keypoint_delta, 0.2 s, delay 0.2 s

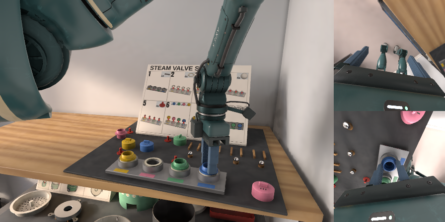R 101 267 483, -1 100 0, 15 0 -99, 36. L -595 84 495, 0 100 0, 96 0 28, 110. Base. Camera 1141, 0 26 97, 100 1 0

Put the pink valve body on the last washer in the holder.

R497492503498501511501501490 B500500500
